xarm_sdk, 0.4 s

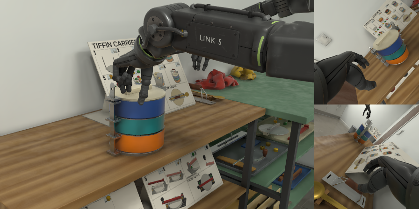R 475 -496 138, 13 13 -98, 49 86 18, 37, tips 13 14 105, 20 64 105, 5 64 105, -8 34 55, -18 33 50. L 557 246 215, 15 -13 -98, -74 65 -19, 46, tips 13 -10 105, 20 -69 105, 6 -69 105, -8 -34 56, -18 -33 50. Base. Camera 366 941 414, 19 -94 -29, -98 -21 3
right.set_servo_cartesian([475.3, -496.1, 137.6, 169.7, 2.8, 149.8])
right.set_gripper_position(389)
right.move_thumb(12.6, 14.3, 104.9)
right.move_index(20.1, 63.6, 105.1)
right.move_middle(5.3, 63.9, 105.5)
right.move_ring(-8.2, 34.3, 55.1)
right.move_little(-17.9, 33.1, 50.1)
left.set_servo_cartesian([557.3, 245.6, 214.5, -168.9, 0.2, -131.4])
left.set_gripper_position(486)
left.move_thumb(12.6, -10.1, 104.5)
left.move_index(20.1, -68.6, 105.3)
left.move_middle(5.7, -68.8, 105.1)
left.move_ring(-8.4, -34.2, 55.6)
left.move_little(-17.6, -33.0, 50.2)
base.move(0.0, 0.0, 0.0)

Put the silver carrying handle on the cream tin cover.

right.set_servo_cartesian([491.2, -500.4, 100.7, 170.0, 3.2, 150.4])
right.set_gripper_position(388)
right.move_thumb(12.4, 14.2, 104.8)
right.move_index(19.6, 64.0, 104.6)
right.move_middle(5.3, 63.8, 105.5)
right.move_ring(-8.2, 34.3, 55.2)
right.move_little(-17.8, 33.1, 50.1)
left.set_servo_cartesian([557.0, 246.0, 214.4, -168.9, 0.1, -131.4])
left.move_thumb(12.5, -10.3, 104.5)
left.move_index(20.1, -68.8, 105.3)
left.move_little(-17.4, -33.1, 50.3)
base.move(0.0, -0.1, 0.0)
